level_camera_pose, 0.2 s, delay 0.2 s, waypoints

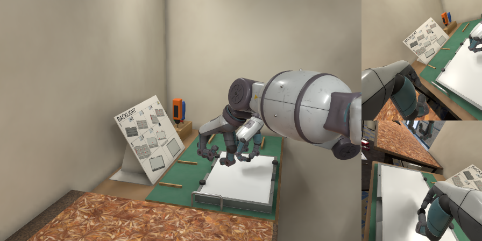R 258 522 1225, 0 100 1, -88 0 -48, 6, tips 24 38 133, 27 75 136, 9 55 84. L 100 395 900, 0 100 0, 74 0 -68, 13, tips 25 -35 133, 26 -81 135, 9 -55 93. Base. Camera 599, 0 28 96, 100 1 0
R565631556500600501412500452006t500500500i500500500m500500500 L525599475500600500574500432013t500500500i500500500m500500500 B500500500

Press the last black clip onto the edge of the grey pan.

R570630531500600500423500436000t500504498i500496498 Lt500499500
